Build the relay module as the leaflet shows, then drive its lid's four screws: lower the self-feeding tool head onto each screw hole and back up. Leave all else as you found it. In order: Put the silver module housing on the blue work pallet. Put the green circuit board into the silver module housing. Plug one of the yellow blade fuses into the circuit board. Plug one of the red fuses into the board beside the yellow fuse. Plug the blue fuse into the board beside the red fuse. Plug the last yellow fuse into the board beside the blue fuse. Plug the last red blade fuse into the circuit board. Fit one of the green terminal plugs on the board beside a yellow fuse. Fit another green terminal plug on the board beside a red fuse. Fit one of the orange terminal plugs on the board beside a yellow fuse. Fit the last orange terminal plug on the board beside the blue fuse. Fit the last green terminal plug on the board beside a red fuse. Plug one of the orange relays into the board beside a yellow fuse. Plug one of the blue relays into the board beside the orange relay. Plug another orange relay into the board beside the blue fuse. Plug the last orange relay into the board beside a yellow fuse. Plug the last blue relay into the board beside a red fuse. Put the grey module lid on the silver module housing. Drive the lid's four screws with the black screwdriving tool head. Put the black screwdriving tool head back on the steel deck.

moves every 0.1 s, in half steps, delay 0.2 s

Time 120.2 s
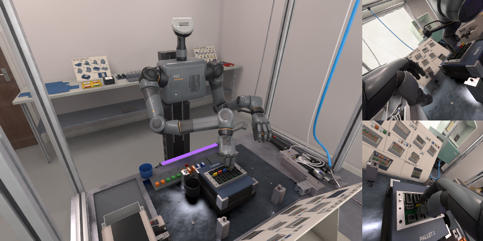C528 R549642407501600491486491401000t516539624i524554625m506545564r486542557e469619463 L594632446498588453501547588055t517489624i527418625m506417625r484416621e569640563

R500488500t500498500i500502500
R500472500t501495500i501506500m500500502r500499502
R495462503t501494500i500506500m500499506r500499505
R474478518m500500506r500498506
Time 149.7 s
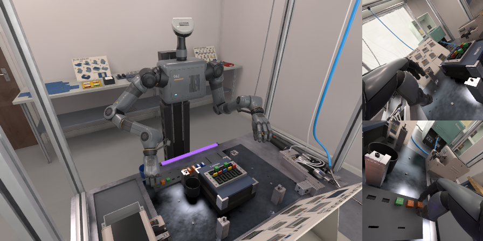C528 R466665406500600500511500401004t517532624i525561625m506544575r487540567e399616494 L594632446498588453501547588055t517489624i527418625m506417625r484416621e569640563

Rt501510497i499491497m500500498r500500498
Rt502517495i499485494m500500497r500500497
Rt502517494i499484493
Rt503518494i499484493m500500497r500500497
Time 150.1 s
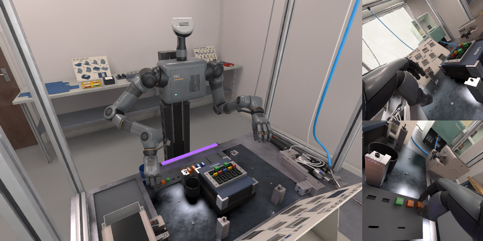C528 R466665406500600500511500401001t516534623i525559624m506544573r487540565e399616494 L594632446498588453501547588055t517489624i527418625m506417625r484416621e569640563

R500500500i499484493m500500497r500500497
R500494500m500500497
R500484500m500500497r500500497
R502466499
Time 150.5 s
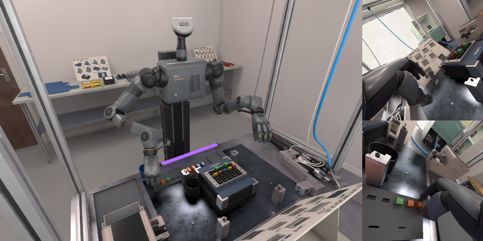C528 R466665406500600500510500401001t516534623i525558624m506544570r487540562e399616494 L594632446498588453501547588055t517489624i527418625m506417625r484416621e569640563

R506444499m500500497r500501497e492482484
R522430500e499484469
R548424497t505517494m500500497r500501498
R573434493
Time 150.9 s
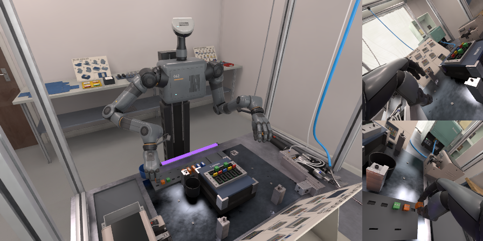C528 R467656406500600499510499401000t515534623i525558624m506544566r487541559e398614492 L594632446498588453501547588055t517489624i527418625m506417625r484416621e569640563

R591454493
R602470492502502499500m500501499r500501499
R605476494
R605478494
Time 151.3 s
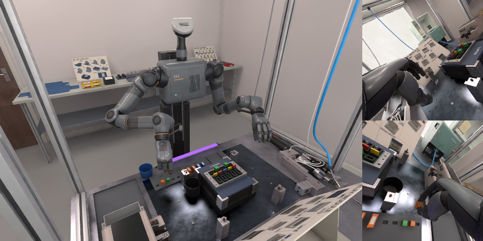C528 R485643405500600500510500401000t515534623i525558624m506544564r487542557e406616480 L594632446498588453501547588055t517489624i527418625m506417625r484416621e569640563

R603476494
R605476493
R603476494e589490454
R594482494e580486463
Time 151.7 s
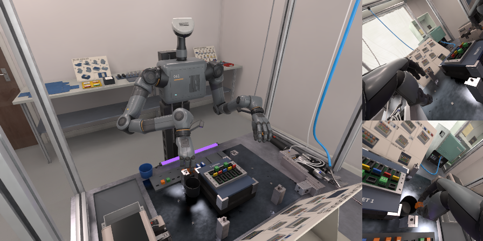C528 R508638404500600500510500400001t515534623i525558624m506545563r486543556e425619467 L594632446498588453501547588055t517489624i527418625m506417625r484416621e569640563

R577496496e565490477
R554508499e544498488
R524516499e517502498
R506516499
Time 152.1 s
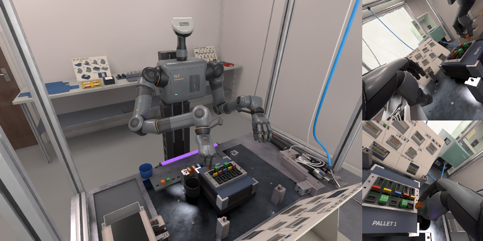C528 R527636403499600500510500400001t515534623i525558624m506545563r486543556e443616459 L595632446498588453501547588055t517489624i527418625m506417625r484416621e568640563

Rt506517494
R498502501
hold
hold
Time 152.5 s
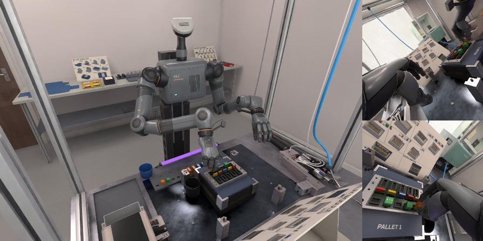C528 R529638402500600500510500400001t515534623i525558624m506545563r486543556e445617459 L594632446498588453501547588055t517489624i527418625m506417625r484416621e569640563

R499502503492510497500
R500506504488520495500
R500510504492514497500
R500508500
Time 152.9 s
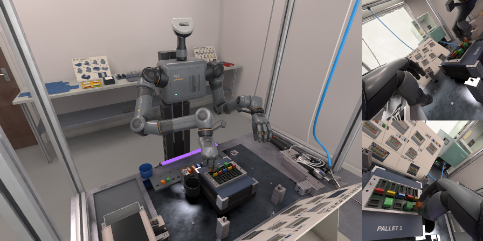C528 R529639403501600496504496400001t516534623i525558624m506545563r486543556e445618459 L594632446498588453501547588055t517489624i527418625m506417625r484416621e569640563

hold
R500502500
hold
hold
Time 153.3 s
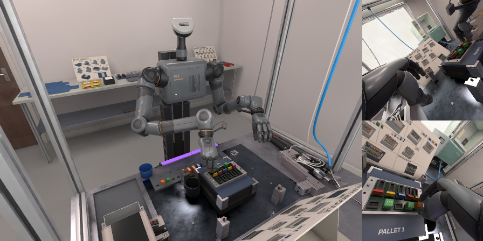C528 R529640403502600494500494400001t516534623i525558624m506545563r486543556e446619460 L594632446498588453501547588055t517489624i527418625m506417625r484416621e569640563

R500508500501496502500
R500514500500492504500
R500516500499494503500
R500518500
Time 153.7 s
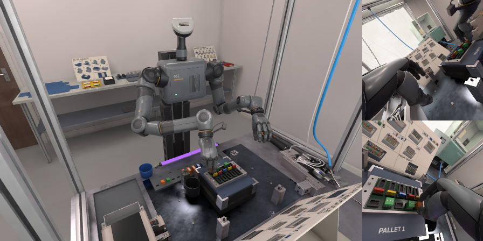C528 R529641403501600494502494400001t516534623i525558624m506545563r486543556e445619460 L594632446498588453501547588055t517489624i527418625m506417625r484416621e569640563

R500518500
hold
R499518498
hold
Rt505513496i499487495
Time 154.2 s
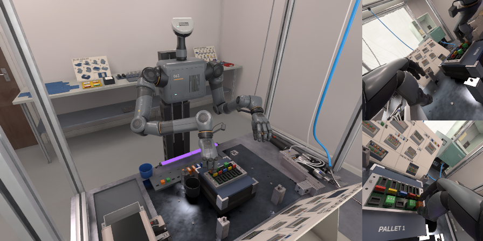C528 R529642403501600493504493400001t516535623i525559624m506545563r486543556e445619461 L594632446498588453501547588055t517489624i527418625m506417625r484416621e569640563

R499512498t502504499i500496499
R500508500t500499500i500501500
R500506500t500499500i500501500
R500502500t500498500i500502500
R500496500
